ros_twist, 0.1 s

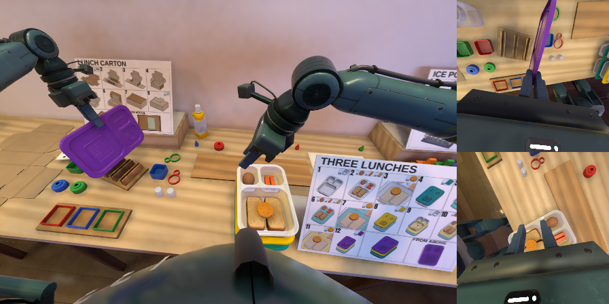R 393 -8 283, 9 41 -91, 97 -22 0, 31. L 506 455 271, -4 -18 -98, -28 -94 19, 6. Base. Head 6 45. Camera 110 8 577, 71 7 -70, 10 -100 0

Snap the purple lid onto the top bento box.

right_twist: {linear: {x: 0.000, y: 0.000, z: 0.000}, angular: {x: 0.00, y: 0.00, z: 0.00}}
right_gripper: {position: 0.031}
left_twist: {linear: {x: -0.095, y: -0.289, z: 0.007}, angular: {x: -0.74, y: 0.25, z: 0.04}}
left_gripper: {position: 0.000}
cmd_vel: {linear: {x: 0.000, y: 0.000}, angular: {z: 0.00}}
head: {pan: 0.00, tilt: 0.00}
